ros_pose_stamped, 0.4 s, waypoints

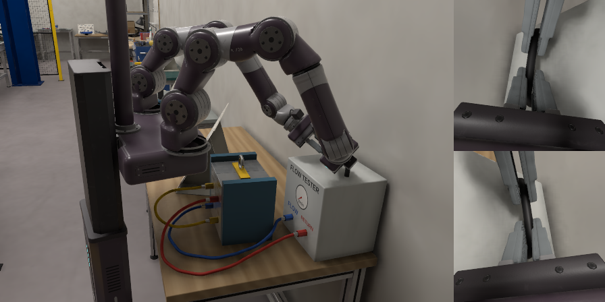R 477 -344 278, 66 55 -50, 66 -11 75, 14. L 485 -285 280, 43 -75 -50, -66 11 -74, 14. Base. Camera -245 -1050 674, 42 83 -37, 90 -44 2
right_pose: {position: {x: 0.4772, y: -0.3442, z: 0.2785}, orientation: {x: 0.560, y: 0.662, z: 0.491, w: 0.087}}
right_gripper: {position: 0.0138}
left_pose: {position: {x: 0.4849, y: -0.2852, z: 0.2803}, orientation: {x: 0.438, y: -0.747, z: 0.501, w: 0.007}}
left_gripper: {position: 0.0138}
base: {forward: 0.0000, left: 0.0000, turn_left: 0.000}

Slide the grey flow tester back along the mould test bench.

right_pose: {position: {x: 0.4781, y: -0.3335, z: 0.2865}, orientation: {x: 0.556, y: 0.661, z: 0.496, w: 0.089}}
right_gripper: {position: 0.0004}
left_pose: {position: {x: 0.4858, y: -0.2745, z: 0.2883}, orientation: {x: 0.432, y: -0.746, z: 0.507, w: 0.004}}
left_gripper: {position: 0.0003}
